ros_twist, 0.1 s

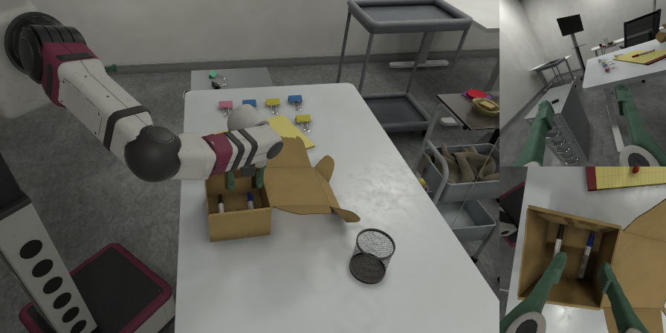R 309 -454 868, 17 17 -97, 70 -71 0, 53. L 456 296 863, 78 -62 -7, -63 -78 -4, 100. Camera -220 -889 1495, 60 48 -65, 63 -78 0

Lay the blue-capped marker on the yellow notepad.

right_twist: {linear: {x: -0.003, y: -0.005, z: -0.187}, angular: {x: 0.00, y: 0.00, z: 0.00}}
right_gripper: {position: 0.053}
left_twist: {linear: {x: 0.000, y: 0.000, z: 0.000}, angular: {x: 0.00, y: 0.00, z: 0.00}}
left_gripper: {position: 0.100}
